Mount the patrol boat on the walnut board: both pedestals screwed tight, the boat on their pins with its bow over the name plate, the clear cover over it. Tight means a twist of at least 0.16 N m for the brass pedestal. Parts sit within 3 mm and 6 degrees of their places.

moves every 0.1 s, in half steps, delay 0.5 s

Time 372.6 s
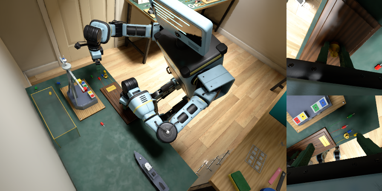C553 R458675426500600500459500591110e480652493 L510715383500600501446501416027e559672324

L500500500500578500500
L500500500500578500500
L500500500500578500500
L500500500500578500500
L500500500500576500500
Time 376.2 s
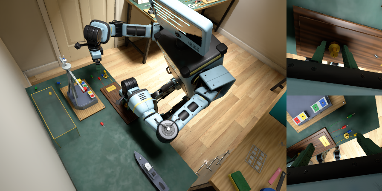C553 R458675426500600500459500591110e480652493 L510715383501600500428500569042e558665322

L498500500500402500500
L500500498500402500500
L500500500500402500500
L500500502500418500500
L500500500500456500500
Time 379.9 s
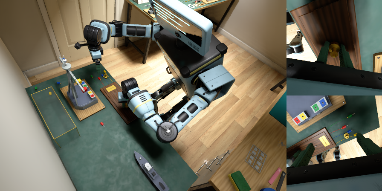C553 R458675426500600500459500591110e480652493 L510715383501600501401501484027e559669323

L500500502502578500500
L500500500502578500500
L500500500500578500500
L500500500500580500500
L500500500500578500500
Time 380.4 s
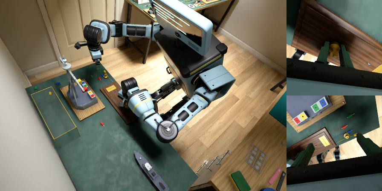C553 R458675426500600500459500591110e480652493 L510715383501600500421501562027e558665323

L500500500500578500500
L500500500500578500500
L500500500500566500500
L500500500500536500500
hold
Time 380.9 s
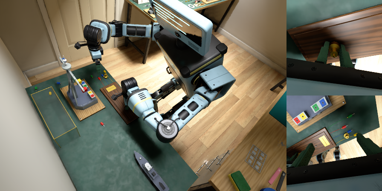C553 R458675426500600500459500591110e480652493 L510715383501600500485500599027e557662322

hold
L500500500500500500515
hold
hold
hold
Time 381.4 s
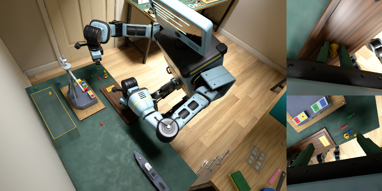C553 R458675426500600500459500591110e480652493 L511715383501600499543501590027e557660322

hold
L500500500500484500500
L500500500500446500500
L500500500500416500500
L500500500500404500500
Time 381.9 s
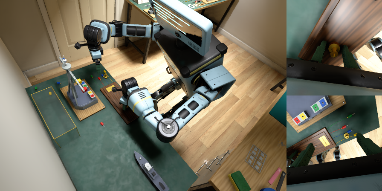C553 R458675426500600500459500591110e480652493 L511715383501600499544501590042e557660322

L500500500500402500500
L500500500500402500500
L502500500500402500500
L502500500500402500500
L500500500500402500500
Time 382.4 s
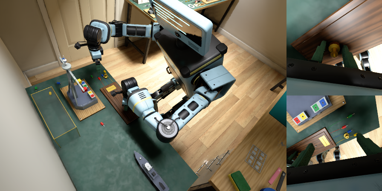C553 R458675426500600500459500591110e480652493 L511715383501600499500501600042e557661322

L500502502500402500500
L500502502500402500500
L498500500500404500500
L500500500500402500500
L500500500500402500500
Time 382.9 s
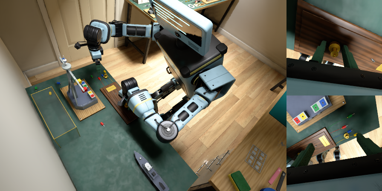C553 R458675426500600500459500591110e480652493 L511715383501600500419501559042e558666323

L500500500500402500500
L500500500500402500500
L500500500500404500500
L500500500500424500500
L500500500500462500500
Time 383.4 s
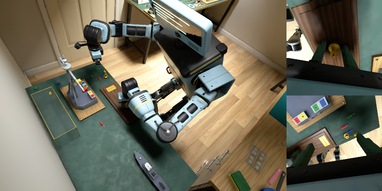C553 R458675426500600500459500591110e480652493 L511715383500600501405501470042e559670324

hold
hold
hold
hold
L500500500500500500494
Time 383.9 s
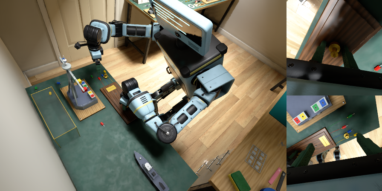C553 R458675426500600500459500591110e480652493 L511715383499600502453501412042e560676325

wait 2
L500500500500502500494
hold
L500500500500500500494
hold
L500500500500500500494
